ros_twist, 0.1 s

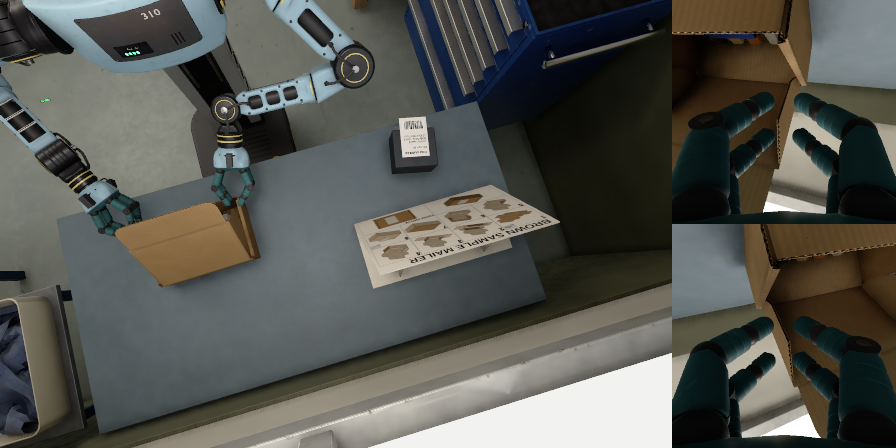R 435 -231 150, 83 36 -43, -28 93 25, 16, tips 18 -16 131, 19 16 131, -19 16 131, -19 -16 131. L 435 41 150, 83 -26 -49, 23 97 -13, 15, tips 18 16 131, 19 -16 131, -19 -16 131, -19 16 131. Base. Camera 685 236 1110, -12 4 -99, 28 96 0

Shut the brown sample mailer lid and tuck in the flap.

right_twist: {linear: {x: 0.053, y: -0.094, z: 0.010}, angular: {x: -0.12, y: 0.34, z: -0.08}}
right_gripper: {position: 0.022}
right_thumb: {thumb_x: 0.000, thumb_y: 0.000, thumb_z: 0.000}
right_index: {index_x: 0.000, index_y: 0.000, index_z: 0.000}
right_middle: {middle_x: 0.000, middle_y: 0.000, middle_z: 0.000}
right_ring: {ring_x: 0.000, ring_y: 0.000, ring_z: 0.000}
left_twist: {linear: {x: -0.011, y: 0.088, z: 0.030}, angular: {x: 0.42, y: 0.17, z: -0.54}}
left_gripper: {position: 0.014}
left_thumb: {thumb_x: 0.000, thumb_y: 0.000, thumb_z: 0.000}
left_index: {index_x: 0.000, index_y: 0.000, index_z: 0.000}
left_middle: {middle_x: 0.000, middle_y: 0.000, middle_z: 0.000}
left_ring: {ring_x: 0.000, ring_y: 0.000, ring_z: 0.000}
cmd_vel: {linear: {x: 0.000, y: 0.000}, angular: {z: 0.00}}
